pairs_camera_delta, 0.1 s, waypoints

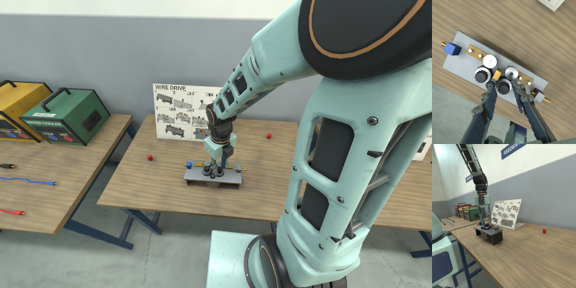R 15 95 650, 0 65 76, 77 -49 41, 36. Base. Camera 692, 0 -65 -76

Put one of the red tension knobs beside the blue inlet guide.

position x=+0 y=-6 z=-7 | base forward=+0 left=+0 turn_left=+0.0
